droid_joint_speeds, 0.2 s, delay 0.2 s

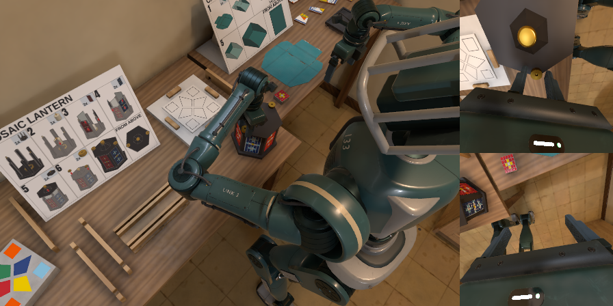R joints 101 74 -89 127 -80 98 -126, 343 -293 233, 0 0 -100, 0 -100 0, 110. L joints 69 22 -70 105 74 -107 -28, 409 51 150, 0 1 -100, -96 28 0, 35. Torso joints 382. Base. Camera 18 544 1039, 34 -38 -86, -67 -74 6

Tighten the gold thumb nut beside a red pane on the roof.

[0.00, 0.00, 0.00, 0.00, 0.00, 0.00, 0.00, 0.00, -0.16, -0.06, 0.19, 0.00, -0.14, -0.16, 1.89, 0.68, 0.000, 0.000, 0.000, 0.00]
